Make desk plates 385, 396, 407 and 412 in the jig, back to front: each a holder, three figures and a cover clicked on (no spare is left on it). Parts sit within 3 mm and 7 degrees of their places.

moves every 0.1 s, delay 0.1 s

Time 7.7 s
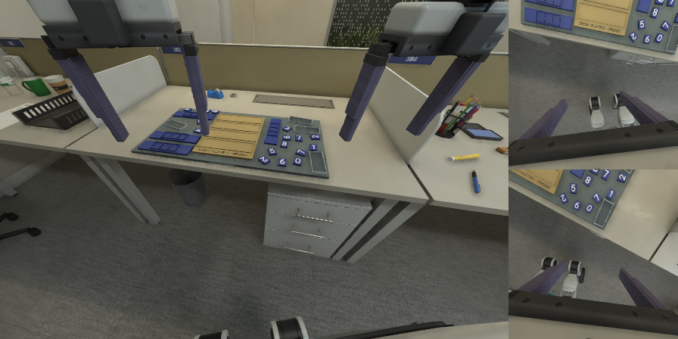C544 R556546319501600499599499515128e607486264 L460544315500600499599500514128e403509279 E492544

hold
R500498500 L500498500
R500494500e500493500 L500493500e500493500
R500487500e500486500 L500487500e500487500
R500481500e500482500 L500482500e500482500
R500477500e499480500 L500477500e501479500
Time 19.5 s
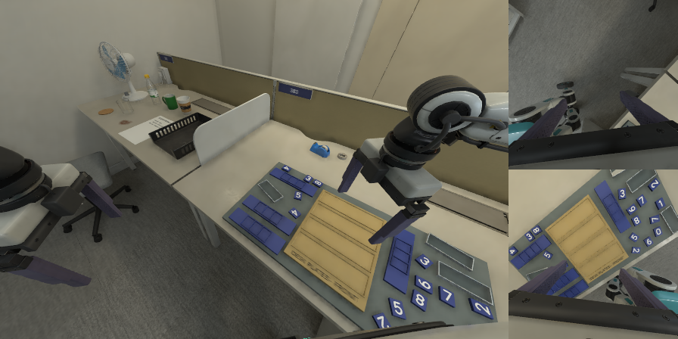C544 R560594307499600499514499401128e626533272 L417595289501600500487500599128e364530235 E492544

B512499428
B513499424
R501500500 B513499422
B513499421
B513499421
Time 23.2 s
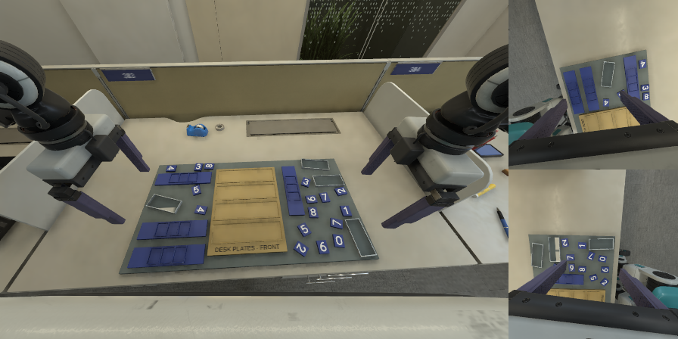C552 R569591300499600499490499401128e630530256 L426592304501600500500500600128e366527256 E500552

R490501507500542500460 L503500543500499500460
R489501507500546500460 L502499548500498500460
R488501507500548500500e494494512 L503499549501498500460e520492529
R488501507501549500460 L504503549501499500460
R488499506501549500460 L503521548501499500465
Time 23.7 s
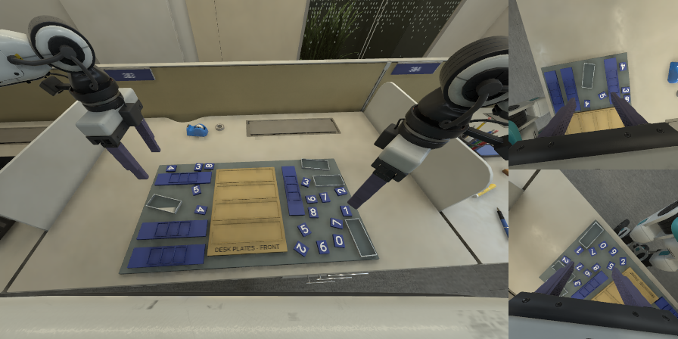C552 R564592304499600501419499442082e627529263 L427592329501600499497501600075e375524271 E500552

R488498506500548501469 L502546545501498500500
R489499507500548501500 L500578536
R490500507500549500500e493493510 L500596526502499500500
R490499506500549500500 L499579514
R489499506500549500500 L498547506
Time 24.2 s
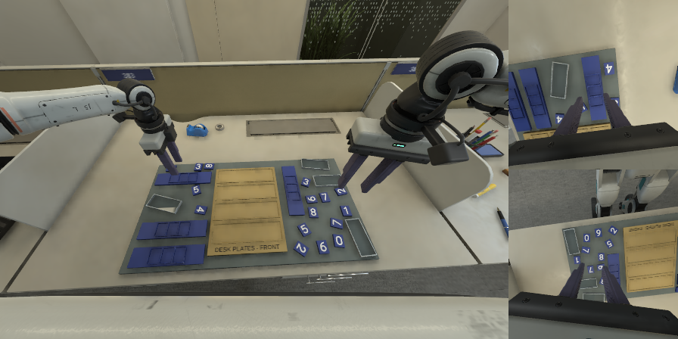C552 R558591307500600501405499531043e623526269 L428628348501600498495502600050e388536286 E500552

R489500505500549500500 L498521501
R489505506500549500500 L500507500
R489524507500548500500e491503512 L500501500
R490548508500545500500e492513513
R492578508501537500500e491528515
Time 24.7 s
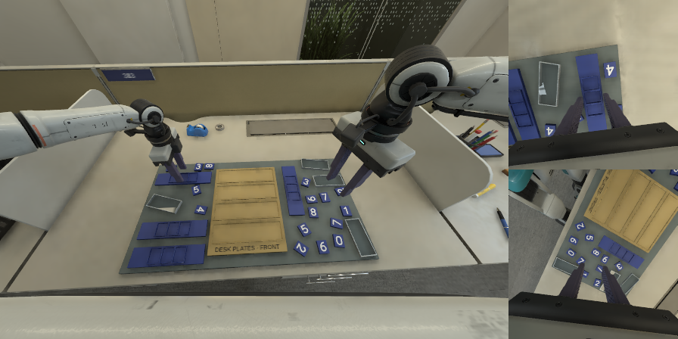C552 R552596310501600501459500591043e618526276 L428636349501600500495500600050e390542288 E500552

R493597507501526500500e487539517 Le500497500
R495578503500514500500e489532513
R498546500
R500520500
R500506500501500501500
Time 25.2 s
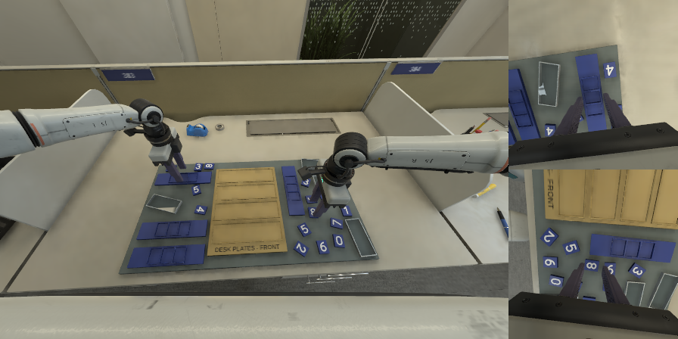C552 R549636313502600500500500600043e612541283 L428636349501600500495500600050e390541288 E500552

R500500500
hold
L500501500
L501504500
L501508499
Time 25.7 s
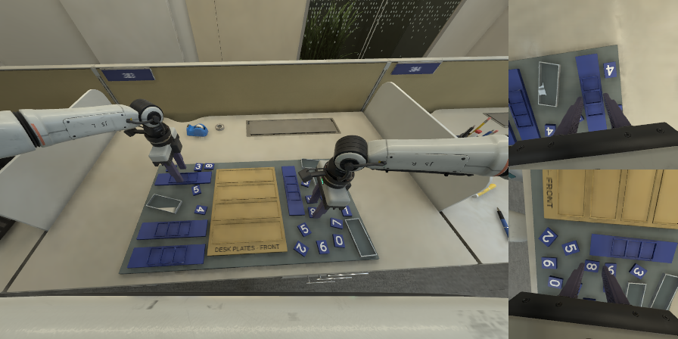C552 R549636313501600501501499600043e612542283 L428636349501600500495500600050e390541288 E500552

L500510499
L500510499
L500506500
L499503500500500500488
hold
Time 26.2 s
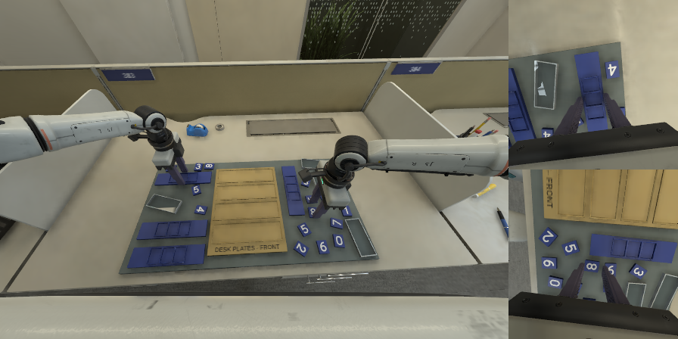C552 R549636313501600501501499600043e613542283 L428640349501600500495500600050e391544288 E500552

hold
L500500500
hold
L500497500500500500493
L501492500500500500504
L503483501
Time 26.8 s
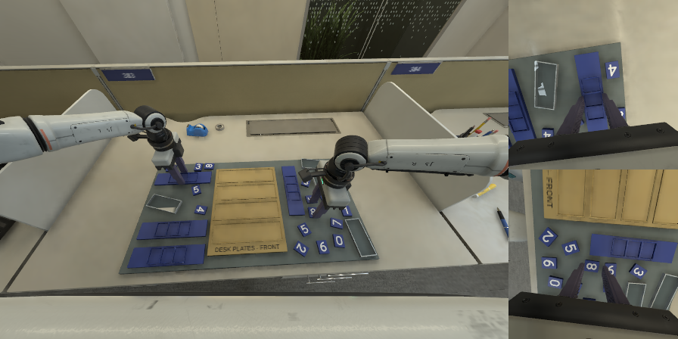C552 R549636313501600501501499600043e613542283 L428640349501600500495500600043e391544288 E500552

L508476501
L522476501
L538481501
L553490502
L563498501
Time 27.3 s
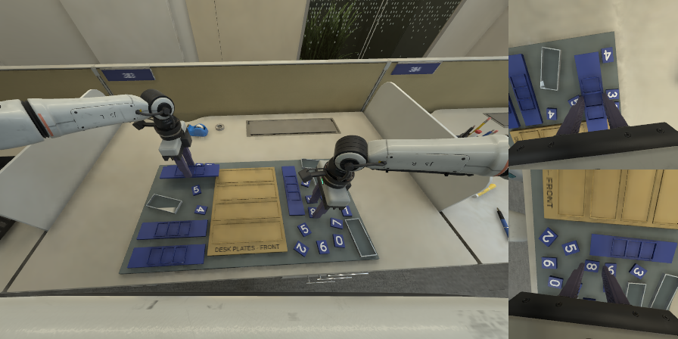C552 R549636313501600501501499600043e613542283 L441629349501600500495500600043e394539291 E500552

L567502502e547501524
L567502504
L565500504
L562500502
L550502502
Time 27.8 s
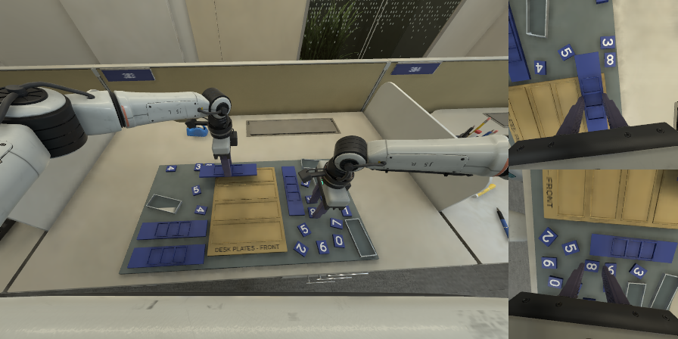C552 R549636313501600501501499600043e612542283 L477630351501600499495501600043e419541302 E500552

L535506502
L518506501
L506503501
hold
L499500500
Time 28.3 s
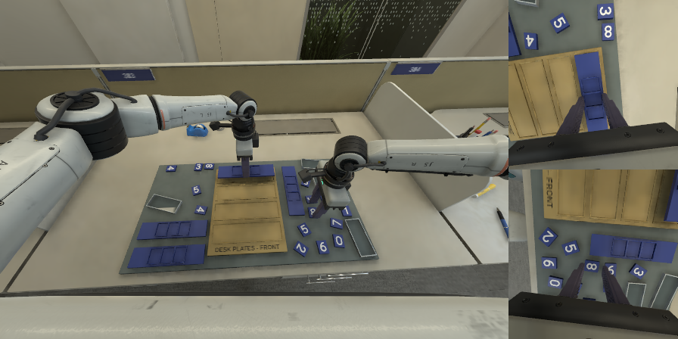C552 R549636313501600501500499600043e612542283 L490632351501600500495500600043e434544304 E500552

hold
hold
L499505499
L498511499
L498513499
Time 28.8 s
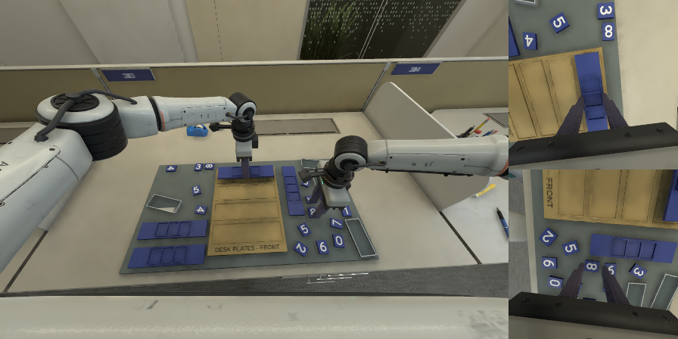C552 R549636313501600501501499600043e612542283 L490634351501600500495500600043e434544304 E500552

L499511499
L499507500
L499505500500500500515
L499503500500500500506
hold
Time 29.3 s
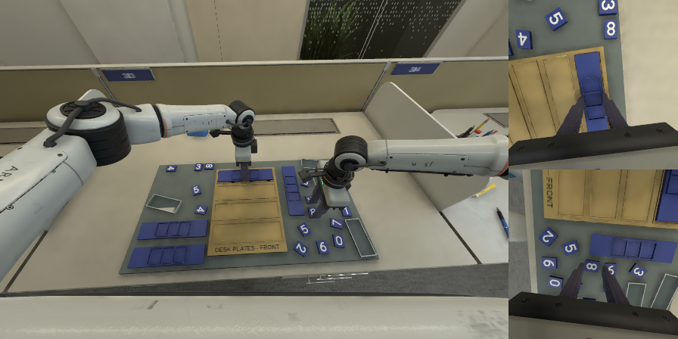C552 R549636313501600501501499600043e612542283 L489638351501600500495501600043e434547304 E500552

hold
L500500500
L500498500
L500495501
L498490501
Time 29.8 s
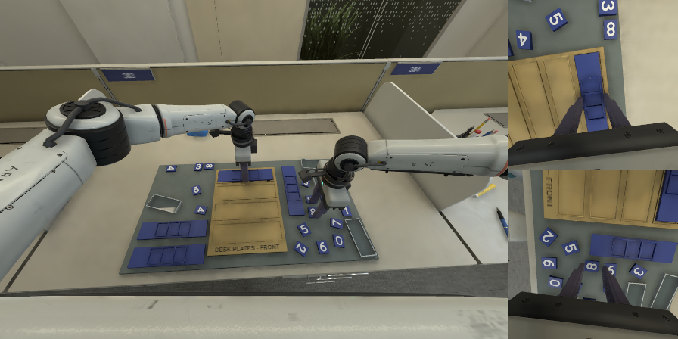C552 R549636313501600501501499600043e612542283 L489638351501600500495500600049e434547304 E500552

L494486501500501500494
L482486505
L470489508500501500500
L459494511500502500500
L452497513500502500500
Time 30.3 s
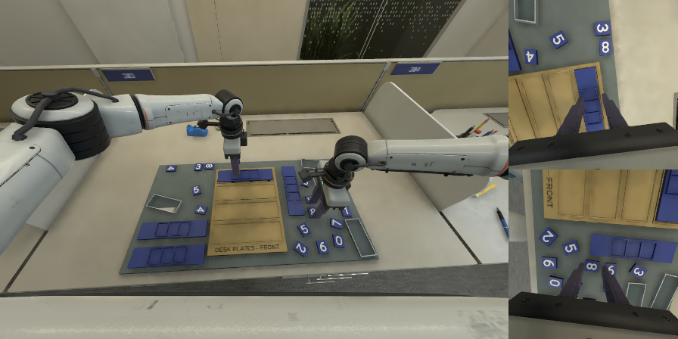C552 R549636313501600501501499600043e612542283 L479632354501600500497500600043e427543304 E500552

L447498513500502500500
L445499512499502501500
L444503511499502501500
L447508511500502500500
L458512510500502500500
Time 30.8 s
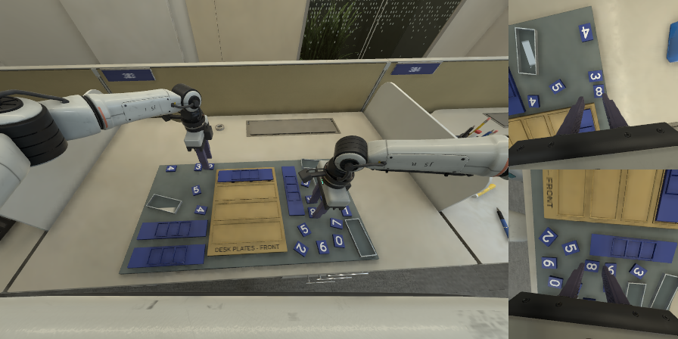C552 R549636313501600501501499600043e612542283 L449632361501600499501501600043e411543299 E500552

L472514507
L486511503
L496506501
hold
hold
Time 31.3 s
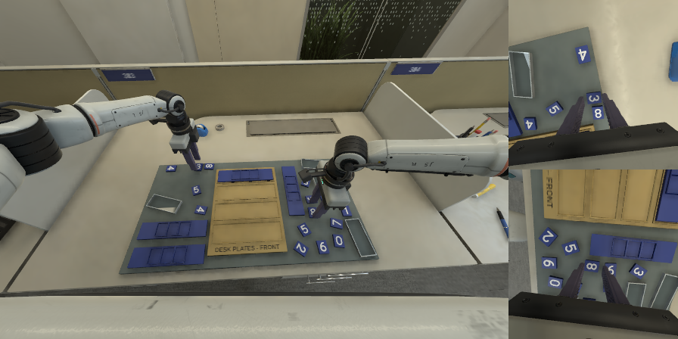C552 R549636313501600501501499600043e613542283 L439637363501600499502501600043e407546298 E500552

L500500501
hold
hold
L502505500500501500500
L503509500
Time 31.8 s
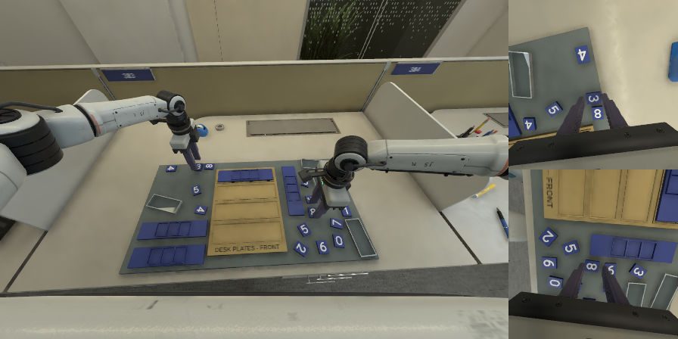C552 R549636313501600501501499600043e612542283 L439637363501600499502501600043e407546298 E500552

L502510501
L500508501
L501505500
L501503500501500500490
hold
